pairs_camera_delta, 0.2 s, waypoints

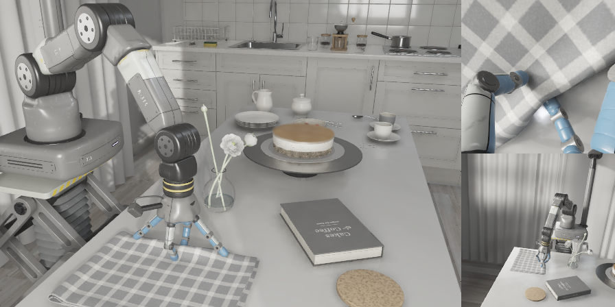R -105 196 851, -2 95 31, 30 -29 91, 27, tips 0 -23 123, 96 0 108, 0 17 123, -96 0 109. Camera 501, 0 -93 -36

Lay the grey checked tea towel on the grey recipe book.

position x=-1 y=+2 z=-2 rotation rx=+0.1 ry=-0.1 rz=+0.0 grip=-9 thumb thumb_x=+0 thumb_y=+5 thumb_z=+0 index index_x=+0 index_y=+0 index_z=+0 middle middle_x=+0 middle_y=-5 middle_z=+0 ring ring_x=+0 ring_y=+0 ring_z=+0
